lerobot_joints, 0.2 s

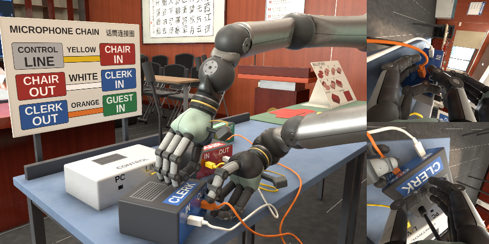R joints 92 3 -104 39 -53 4 105, 814 -39 876, 46 19 -87, 79 37 49, 3, tips 0 -10 144, 23 10 147, 0 10 147, -23 10 147. L joints 67 -2 -97 60 -17 -88 -56, 741 -5 833, 85 43 -31, 28 14 95, 20, tips 0 8 144, 23 -23 147, 0 -30 147, -23 19 112. Torso joints 660. Base. Camera 977 561 1135, -28 -93 -22, -96 29 0
{"right_j1.pos": 91.6, "right_j2.pos": 3.2, "right_j3.pos": -104.3, "right_j4.pos": 38.7, "right_j5.pos": -53.5, "right_j6.pos": 3.8, "right_j7.pos": 105.0, "right_grip.pos": 2, "right_thumb_x.pos": 0.0, "right_thumb_y.pos": -10.3, "right_thumb_z.pos": 144.3, "right_index_x.pos": 23.0, "right_index_y.pos": 9.9, "right_index_z.pos": 146.8, "right_middle_x.pos": 0.0, "right_middle_y.pos": 10.2, "right_middle_z.pos": 146.9, "right_ring_x.pos": -23.0, "right_ring_y.pos": 9.9, "right_ring_z.pos": 146.8, "left_j1.pos": 67.0, "left_j2.pos": -2.3, "left_j3.pos": -96.9, "left_j4.pos": 60.1, "left_j5.pos": -17.2, "left_j6.pos": -87.8, "left_j7.pos": -56.5, "left_grip.pos": 16, "left_thumb_x.pos": 0.0, "left_thumb_y.pos": 7.6, "left_thumb_z.pos": 144.4, "left_index_x.pos": 23.0, "left_index_y.pos": -23.2, "left_index_z.pos": 146.9, "left_middle_x.pos": 0.0, "left_middle_y.pos": -30.0, "left_middle_z.pos": 146.6, "left_ring_x.pos": -23.0, "left_ring_y.pos": 19.1, "left_ring_z.pos": 112.1, "t1.pos": 659.8, "forward.pos": 0.0, "left.pos": 0.0, "turn_left.pos": 0.0}

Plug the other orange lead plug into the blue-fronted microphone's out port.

{"right_j1.pos": 91.1, "right_j2.pos": 3.1, "right_j3.pos": -104.5, "right_j4.pos": 38.3, "right_j5.pos": -53.3, "right_j6.pos": 3.7, "right_j7.pos": 104.8, "right_grip.pos": 14, "right_thumb_x.pos": 0.0, "right_thumb_y.pos": -25.5, "right_thumb_z.pos": 149.1, "right_index_x.pos": 23.0, "right_index_y.pos": 10.2, "right_index_z.pos": 146.9, "right_middle_x.pos": 0.0, "right_middle_y.pos": 10.2, "right_middle_z.pos": 146.9, "right_ring_x.pos": -23.0, "right_ring_y.pos": 10.2, "right_ring_z.pos": 146.9, "left_j1.pos": 66.5, "left_j2.pos": -1.3, "left_j3.pos": -97.1, "left_j4.pos": 62.2, "left_j5.pos": -17.3, "left_j6.pos": -89.1, "left_j7.pos": -56.0, "left_grip.pos": 15, "left_thumb_x.pos": 0.0, "left_thumb_y.pos": 7.8, "left_thumb_z.pos": 145.0, "left_index_x.pos": 23.0, "left_index_y.pos": -23.1, "left_index_z.pos": 147.1, "left_middle_x.pos": 0.0, "left_middle_y.pos": -30.5, "left_middle_z.pos": 146.8, "left_ring_x.pos": -23.0, "left_ring_y.pos": 18.4, "left_ring_z.pos": 112.1, "t1.pos": 659.3, "forward.pos": 0.1, "left.pos": 0.0, "turn_left.pos": 0.0}
